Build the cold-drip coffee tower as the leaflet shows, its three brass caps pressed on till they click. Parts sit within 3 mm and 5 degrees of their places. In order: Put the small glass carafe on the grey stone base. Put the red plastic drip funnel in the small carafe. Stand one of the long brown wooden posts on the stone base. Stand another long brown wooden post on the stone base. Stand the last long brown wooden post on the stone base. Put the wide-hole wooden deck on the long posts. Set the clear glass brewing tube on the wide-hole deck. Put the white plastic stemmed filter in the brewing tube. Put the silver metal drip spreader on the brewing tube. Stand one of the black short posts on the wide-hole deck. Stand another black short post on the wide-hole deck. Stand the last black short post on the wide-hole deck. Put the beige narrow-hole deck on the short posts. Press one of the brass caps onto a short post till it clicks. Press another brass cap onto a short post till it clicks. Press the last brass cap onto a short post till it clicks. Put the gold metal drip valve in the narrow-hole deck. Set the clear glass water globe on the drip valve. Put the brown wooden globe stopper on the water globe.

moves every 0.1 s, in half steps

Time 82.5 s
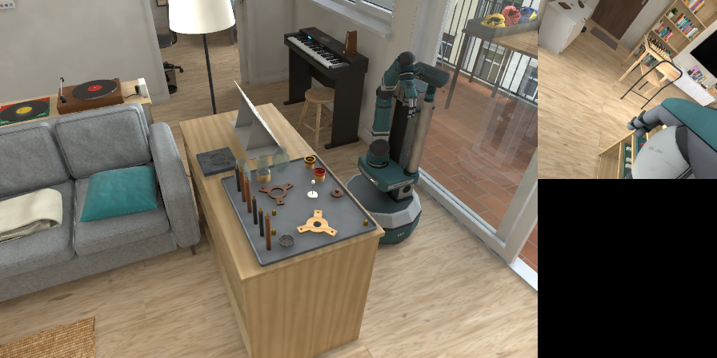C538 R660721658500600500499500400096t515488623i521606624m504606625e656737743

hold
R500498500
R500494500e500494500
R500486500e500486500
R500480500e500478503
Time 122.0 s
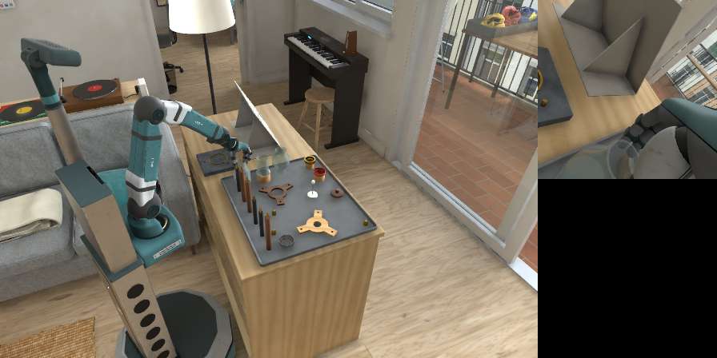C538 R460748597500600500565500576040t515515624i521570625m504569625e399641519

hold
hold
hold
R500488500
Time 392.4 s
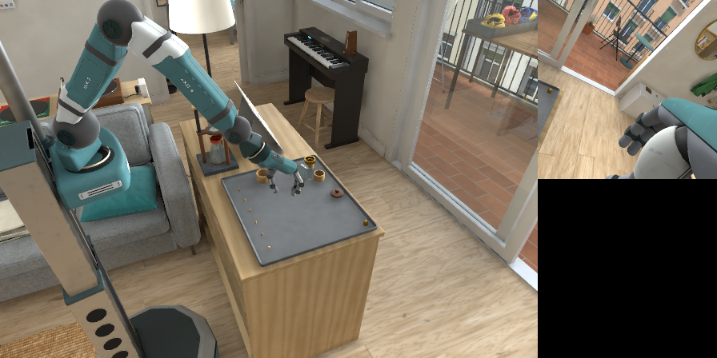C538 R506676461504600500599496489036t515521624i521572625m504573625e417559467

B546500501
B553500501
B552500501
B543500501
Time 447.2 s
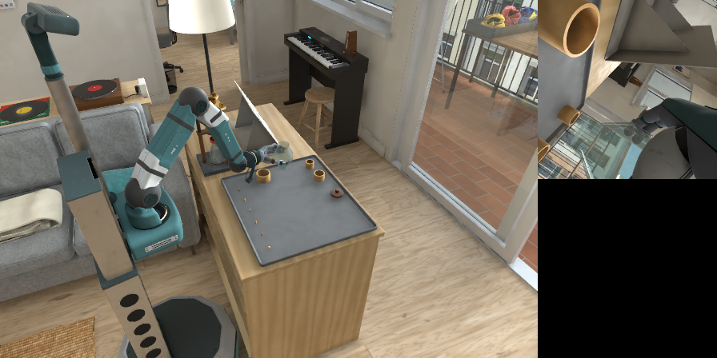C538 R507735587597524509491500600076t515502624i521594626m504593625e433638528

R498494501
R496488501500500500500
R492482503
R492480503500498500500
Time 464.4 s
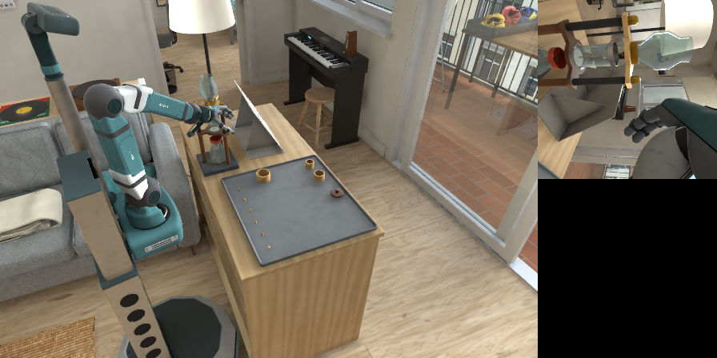C538 R455692584567571521491480598078t515501625i521593626m505594625e384613481

R555528474502526520500t500510501i500495501m500495500
R557530473502526520500t500499500i500499500m500499500
R558528474501526519500t500506500i500494500m500497500
R558526474503526518500t500500499i500499499m500495500
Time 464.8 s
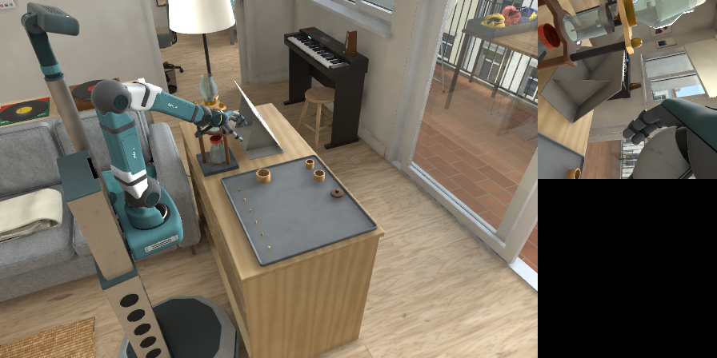C538 R466698579559580511512479597069t515506625i521588626m505591625e388613486

R557526473503526518500i500497499
R560530475503526518500t500501500i500497500m500495500
R564534477504526519500t500505500i500496500m500499500
R570534478505528518500t501513499i500492500m500497499
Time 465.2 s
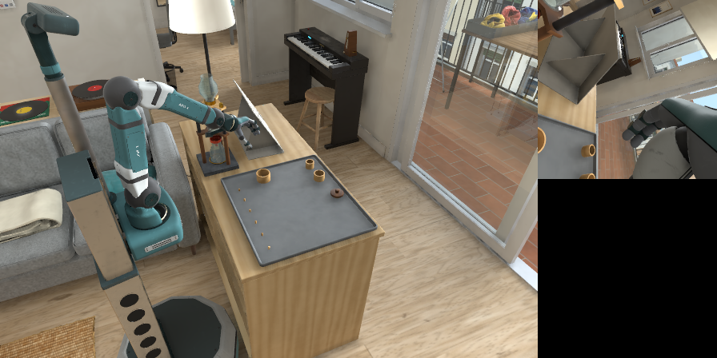C538 R477704574548588503532479592061t515509625i521584625m505586625e394613493

R576532479504528517500t500504500i500496500m500495500
R585532482504526517500t500501500
R593534486504526517500t500501500i500498500m500499500
R597536488504528517500t500510499i500493500m500499500
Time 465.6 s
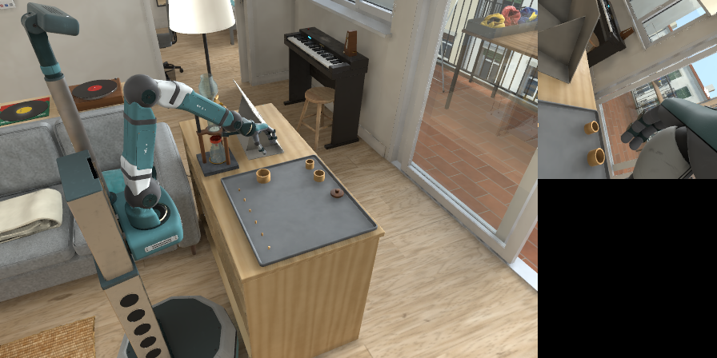C538 R494712571536593497552482583051t515514624i521580625m505581625e406616501

R600536489504528517500t500502500i500498500
R604538488506528515500t500507499i500494499m500495499
R607540489506528515500t500499500i500498500m499495500
R608540488506528515500
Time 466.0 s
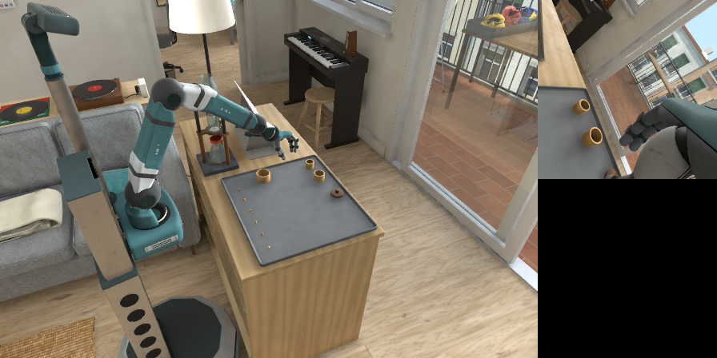C538 R514720569523597495570487571040t516521624i521574625m504578625e422623508

R607540486506526515500t500499501m500496501
R605540486506526515500i500499500m500501500
R604542488508526514500t500507499i500495499m500499499
R605542486508526514500t500502500i500498500m500499500
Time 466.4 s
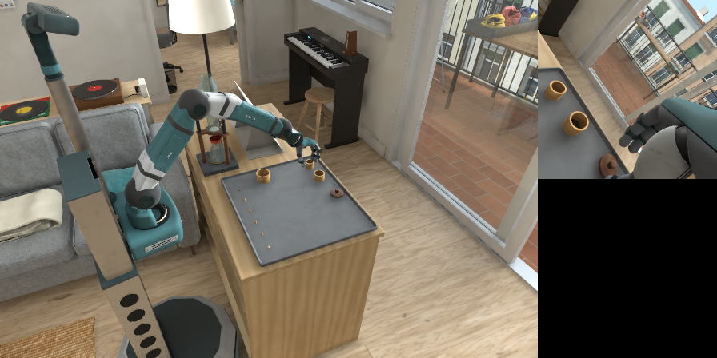C538 R535729566510599496583494555038t515521624i521572625m504576625e439635513

R605544486506524513500t500506499i500496500m500496500
R600550489505522511500t500497501i500503501m500498501
R593560496506518508500
R573566503503510505500
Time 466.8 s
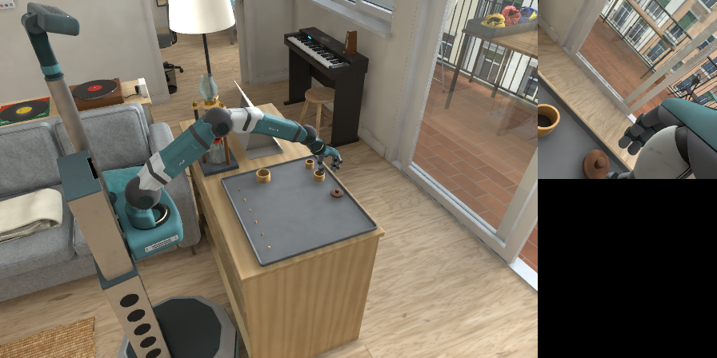C538 R555739564500600499591500541035t515522624i521572626m504574625e455653516

R555566505501504502500
R538562505
R525560504500500497500
R513548505
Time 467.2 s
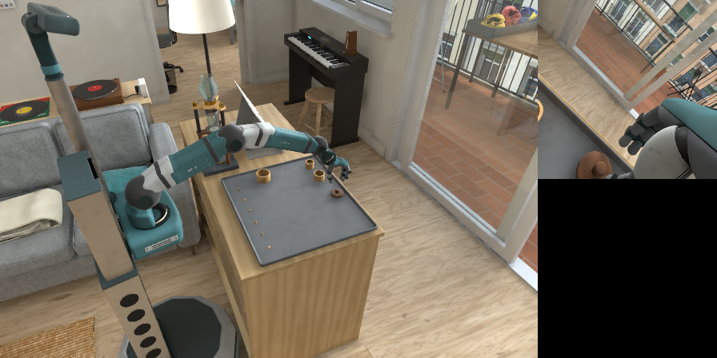C538 R564752565499600499592501539038t515521625i521573626m504574626e462669518

R505536504
R501518502
R500508500
hold
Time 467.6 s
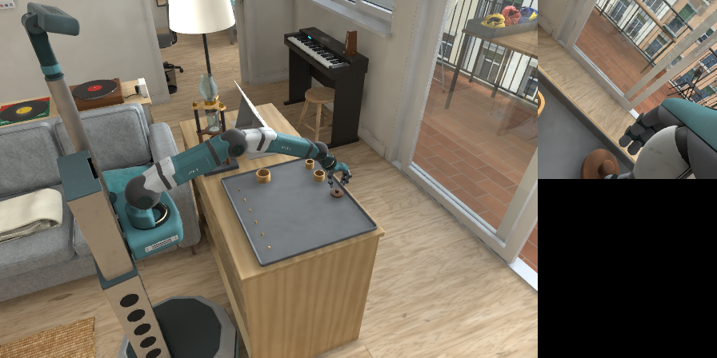C538 R564757565500600499592501540038t515521625i521573626m504574626e463673518

hold
R501502502i500499500m500499500
R503508500t500501500m500498500
R502514499
R502518499t500502500i500498500m500499500
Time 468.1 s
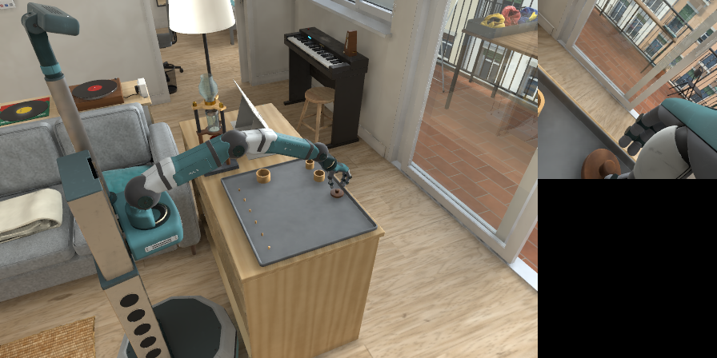C538 R565759565500600499592501540036t515521625i521573626m504572626e464674519

R500520500m500499500
R501522502
R501520502t500501500i500498500m500498500
R502520499t500502500m500499500
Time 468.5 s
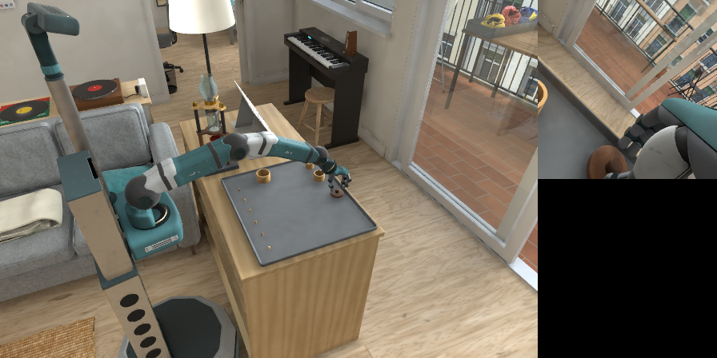C538 R565763566500600499592500540033t515523625i521571626m504571625e465677519

R500516497m500498500
R500512500
R500506500
hold
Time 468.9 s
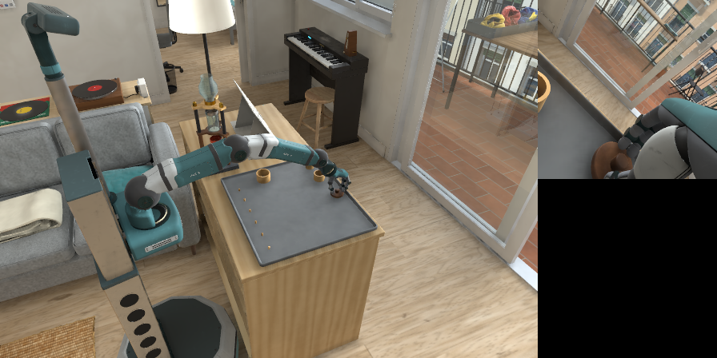C538 R565766565500600499592501540030t516524625i521569626m504569625e465679519

hold
hold
Rt500504499i500497499m500499499
R500502500t500509498i500494499m500497499
Rt500504499i500497499m500499499
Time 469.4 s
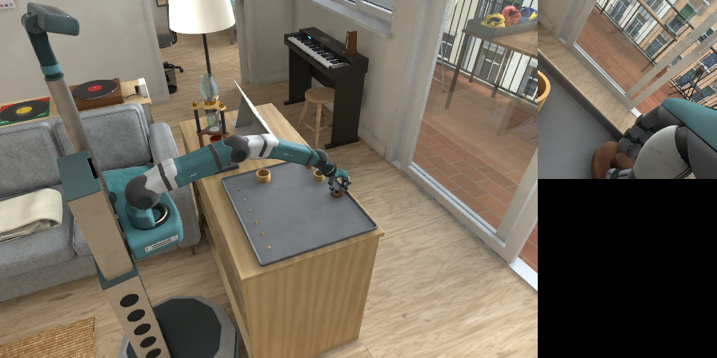C538 R565766565500600499592500539022t516530624i521566625m504568625e465679519

R500502500t500507499i500496499m500498500
Rt499497501i500502501m500501501
Rt500501500i500499500m500499500
Rt499496501i500502501m500499501
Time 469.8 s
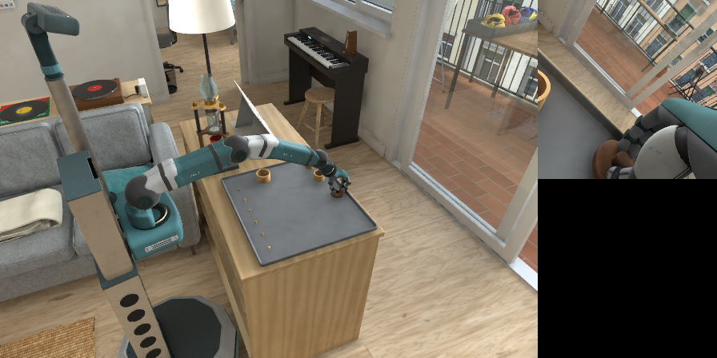C538 R565766565500600499592500539021t515530624i521565625m504567625e465679519

Rt500503500i500496500m500495500
hold
Rt500504500i500495500m500495500
Rt500503500i500495500m500495500
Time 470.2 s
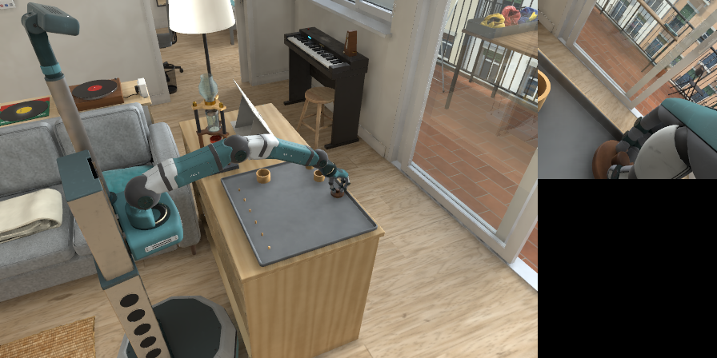C538 R565766565500600499592500539015t515532624i521562626m504562625e465679519

Rt500498500i501500500m500495500
Rm500495500
Rt500501500i500498500m500499500
Rt500507499i500495499m500500499
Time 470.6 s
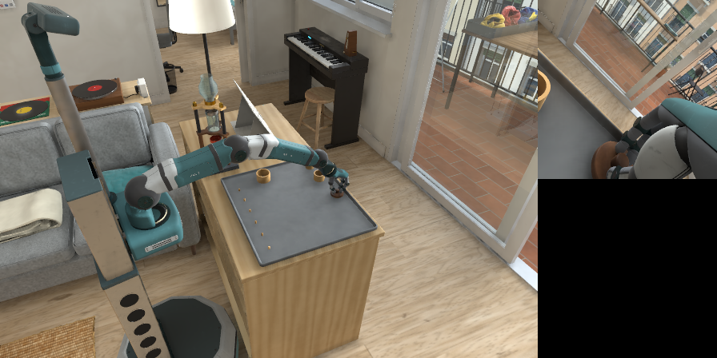C538 R565766565500600499592500539014t515531624i521561626m504558626e465679519

Rt500510498i499493498m500500499
Rt500507498i500496498
R500496500t501507498i499495498m500498499
R500494500t501508498m500497499
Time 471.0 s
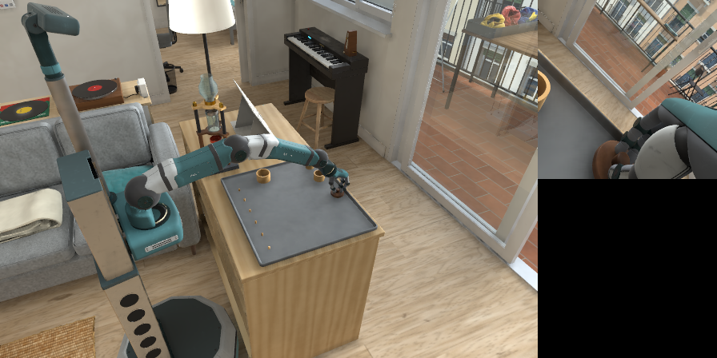C538 R565766565500600499592500539012t515533624i521560625m504559625e465679519

R500490500i500494499
R499486498
R499482498
R499480498i499494498
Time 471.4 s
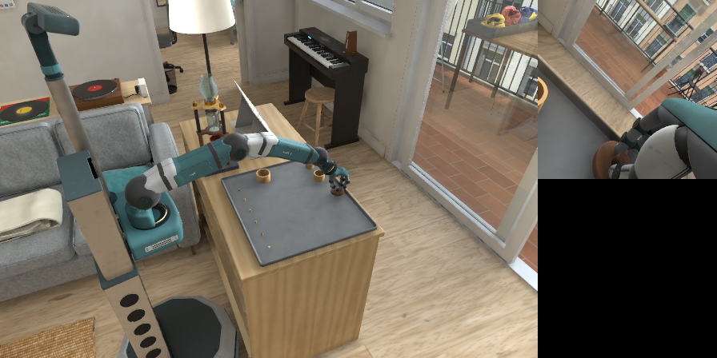C538 R565763565500600499592500539011t515533624i522560626m504559625e465677519

R498480501t501509498i499494498
R498480501
R498478501t501509497
R499480498i499493498
